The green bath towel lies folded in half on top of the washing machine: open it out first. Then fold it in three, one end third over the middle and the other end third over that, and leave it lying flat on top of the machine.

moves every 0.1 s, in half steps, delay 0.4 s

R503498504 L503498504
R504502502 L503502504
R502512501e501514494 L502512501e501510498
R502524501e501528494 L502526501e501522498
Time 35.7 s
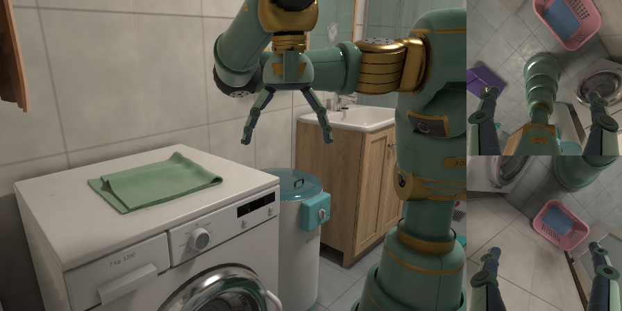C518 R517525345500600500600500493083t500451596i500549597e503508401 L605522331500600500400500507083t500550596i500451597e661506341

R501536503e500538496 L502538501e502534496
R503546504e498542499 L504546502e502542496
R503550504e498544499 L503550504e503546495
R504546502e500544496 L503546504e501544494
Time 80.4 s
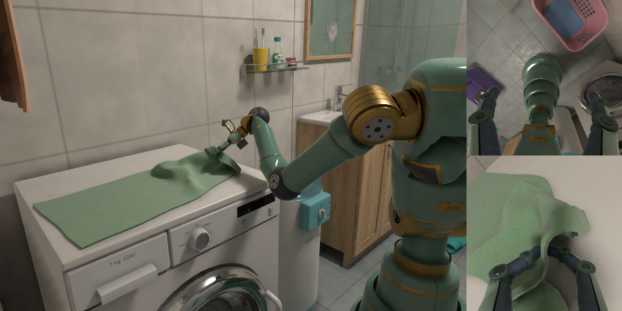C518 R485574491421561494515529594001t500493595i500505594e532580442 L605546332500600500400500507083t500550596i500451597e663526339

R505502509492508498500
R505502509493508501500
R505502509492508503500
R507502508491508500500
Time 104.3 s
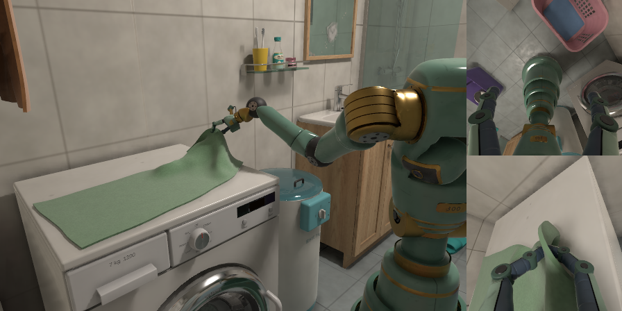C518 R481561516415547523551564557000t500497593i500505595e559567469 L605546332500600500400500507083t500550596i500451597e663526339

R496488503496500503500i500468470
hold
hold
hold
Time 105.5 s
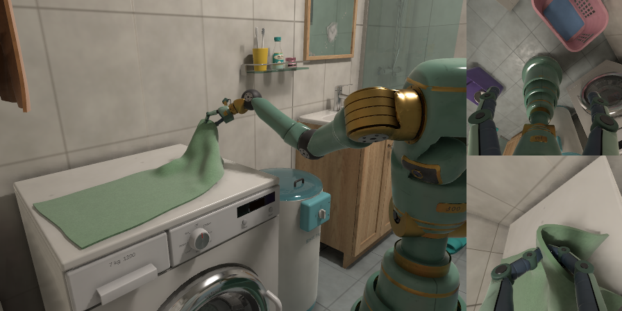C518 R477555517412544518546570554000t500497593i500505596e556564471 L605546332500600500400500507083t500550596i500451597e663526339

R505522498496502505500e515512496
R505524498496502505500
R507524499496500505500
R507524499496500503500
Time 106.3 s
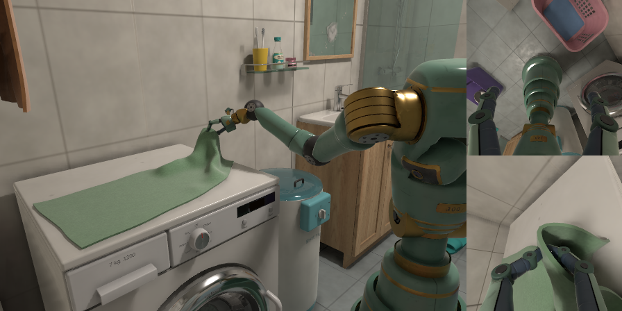C518 R478563516410541517543575550000t500497593i500505596e560568469 L605546332500600500400500507083t500550596i500451597e663526339

R509524500e511514492
R509524500497500501500e510510494
R509522500e512506494
R511524501499500502500e513506495
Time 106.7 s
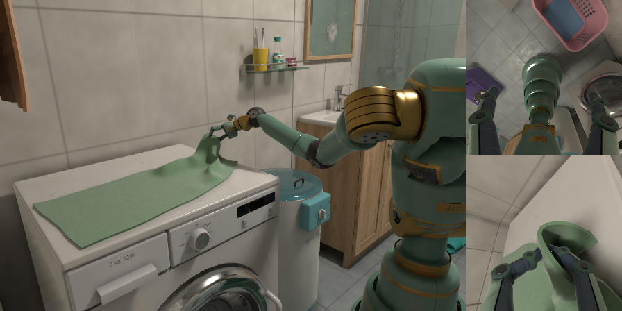C518 R479569515409539516542577548000t500497593i500505596e563571467 L605546332500600500400500507083t500550596i500451597e663526339

R511522501498500504500e512506497
R508520502
R508518502
R505512503
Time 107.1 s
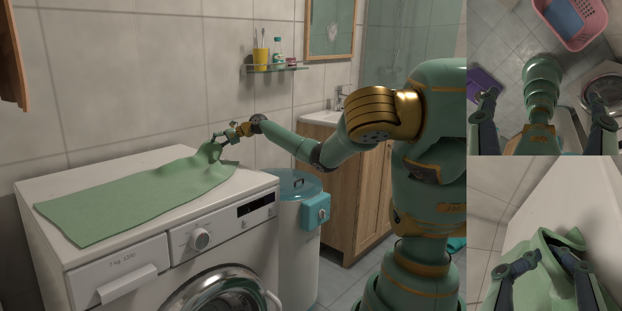C518 R481574514409539516541578547000t500497593i500505596e565573466 L605546332500600500400500507083t500550596i500451597e663526339

R505508504
R503504504
hold
hold
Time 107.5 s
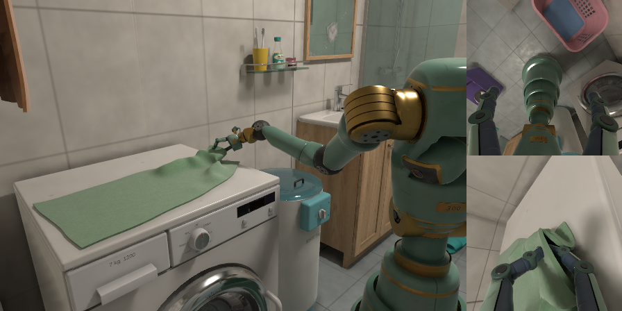C518 R483578514409538516540579547000t500497593i500505596e567574465 L605546332500600500400500507083t500550596i500451597e663526339

hold
hold
hold
hold
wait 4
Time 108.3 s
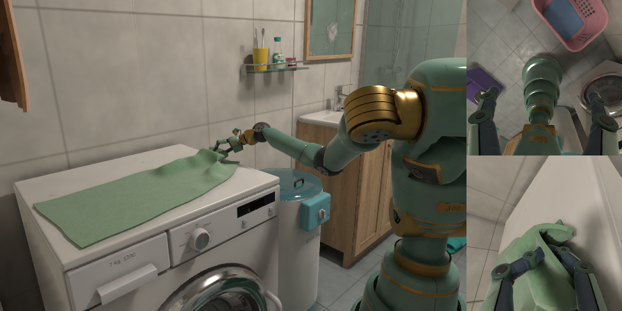C518 R483579515409538516540579547000t500497593i500505596e567574465 L605546332500600500400500507083t500550596i500451597e663526339

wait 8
R504498502497500501500
R505496503496500503500
R509496504496502505500
R513494506496502505500
R514494507495502506500
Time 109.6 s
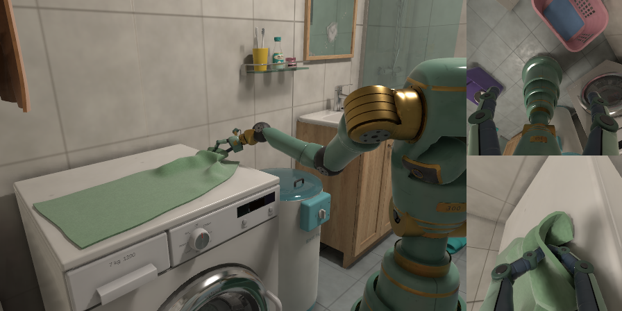C518 R483579515409538516540579547000t500497593i500505596e567574465 L605546332500600500400500507083t500550596i500451597e663526339

R515492510492502507500e513496504
R515494510492502507500e517494506
R517496510495502506500e514496502
R517498510495502506500e512500499
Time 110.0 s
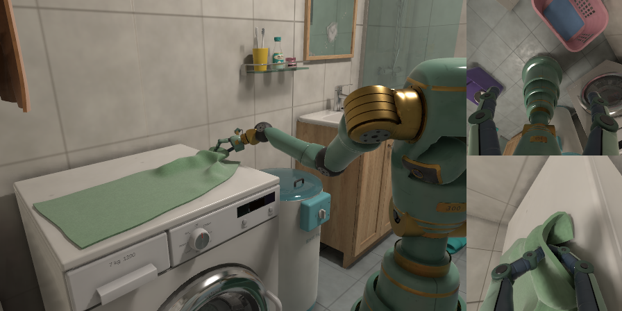C518 R485578515408535515538581544000t500497593i500505596e568575465 L605546332500600500400500507083t500550596i500451597e663526339

R517498510492502507500i500468469
R516498508492502507500
R518500509492502507500e512500499
R517502510494502508500e513498500
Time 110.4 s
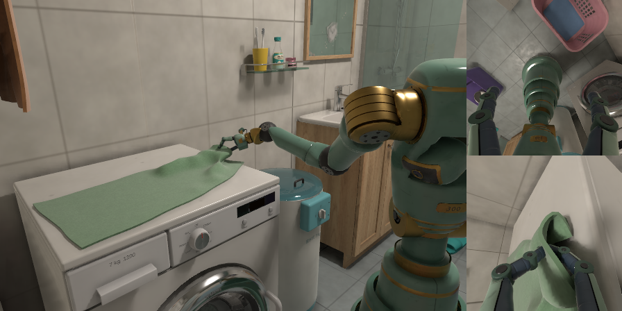C518 R488577517406532515535585540000t500497593i500506596e571574466 L605546332500600500400500507083t500550596i500451597e663526339

R517502510494502508500t500519486e512498499
R518502509492502507500
R520502510492502507500
R521504512495502506500
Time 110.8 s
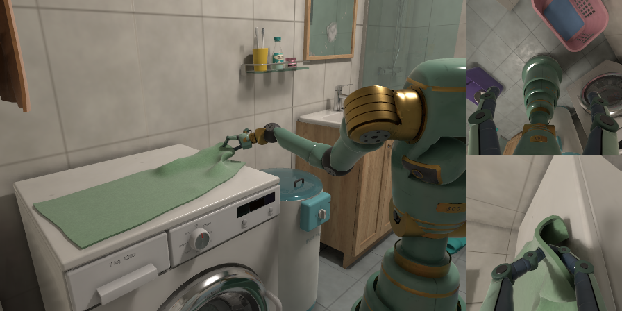C518 R491577518405527515530589534000t500498592i500506596e573574465 L605546332500600500400500507083t500550596i500451597e663526339

R519504511495502506500
R518506513494502508500e511498501
R519506516492502507500
R523508518492504507500
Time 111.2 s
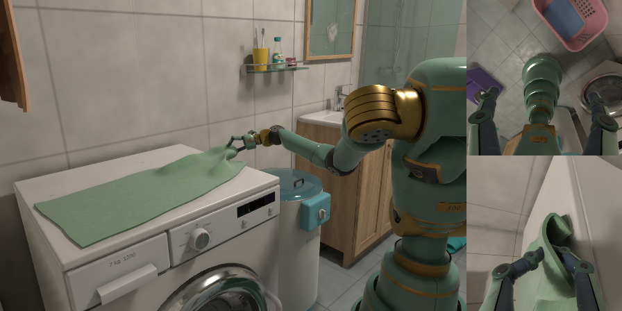C518 R495577520404522515526592529000t500498592i500506596e575575464 L605546332500600500400500507083t500550596i500451597e663526339

R521510517495504506500
R519510516495502506500i500467468
R518508513495502506500e506498501
R515506510496502505500e510496503
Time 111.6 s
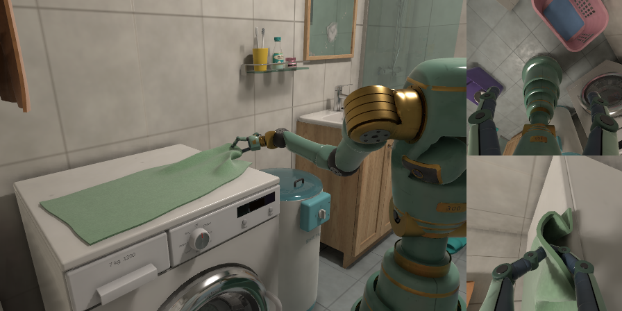C518 R499578523403518516521595524000t500498592i500506596e576575464 L605546332500600500400500507083t500550596i500451597e663526339

R512506508i500466467e508496502
hold
hold
hold
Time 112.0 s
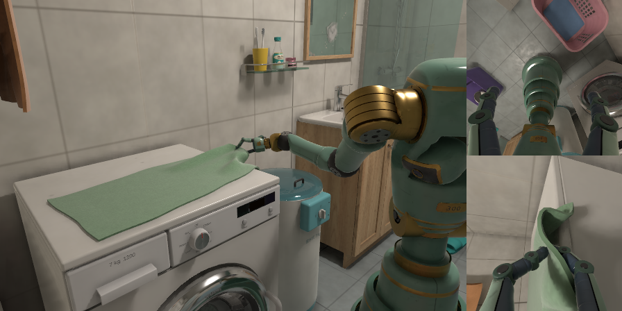C518 R503580525403514517517596520000t500499592i500507597e577575464 L605546332500600500400500507083t500550596i500451597e663526339

Rt500517487
hold
hold
Ri500465466
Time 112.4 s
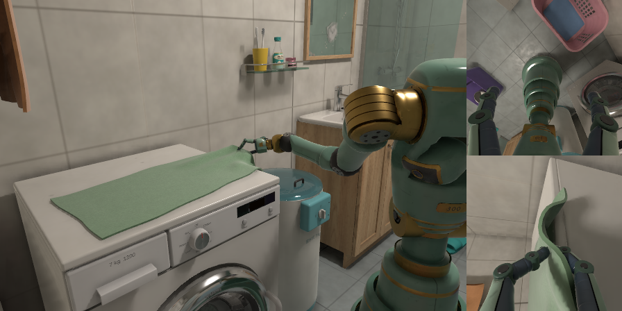C518 R504581526403514517517597519000t500500592i500507597e578574465 L605546332500600500400500507083t500550596i500451597e663526339

hold
hold
hold
hold
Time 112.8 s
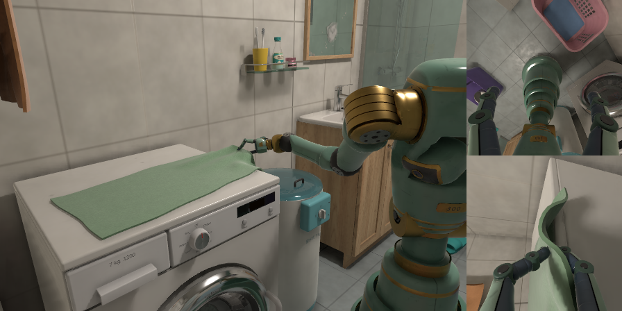C518 R504581526403514517517597519000t500500591i500507597e578574465 L605546332500600500400500507083t500550596i500451597e663526339

hold
hold
Rt500517488
hold
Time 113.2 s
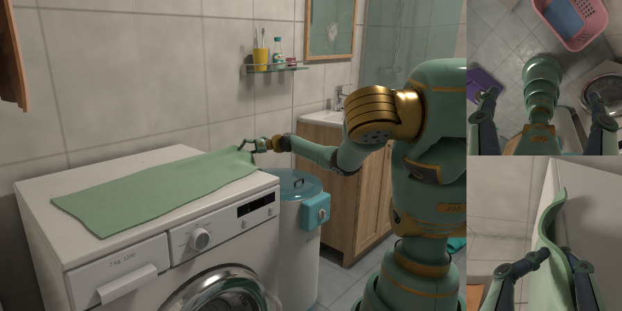C518 R504581526403514517517597519000t500500591i500507597e578574465 L605546332500600500400500507083t500550596i500451597e663526339

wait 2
Ri500465465
R501502503497500501500
R504508502496500505500
R504514502493498505500
R505520503493496505500
R505522503493496505500
R504520502494494504500t500517487e493494505
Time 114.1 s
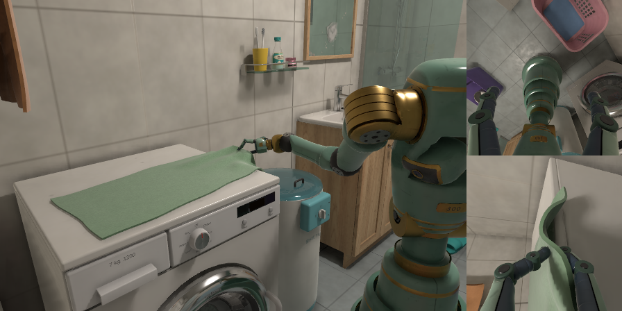C518 R504581526402514517517597518000t500501591i500508597e577575464 L605546332500600500400500507083t500550596i500451597e663526339

R504516502496496503500t500516489i500466468e497490507
R504510502497498501500t500506496i500476482e500494504
R504508502500498500500t500491503i500495496e500496504
R505510503502496496500t500471505i500520499
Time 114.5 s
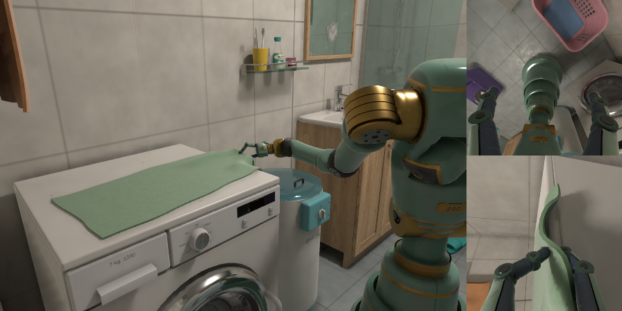C518 R505586526402510514512598514000t500501591i500508597e575575465 L605546332500600500400500507083t500550596i500451597e663526339

R509512504505492494500t500481506i500508499
R513514504507490490500t500474502i500521499
R515512505508490488500t500495500i500506500
R513508504505492489500t500487499i500515500
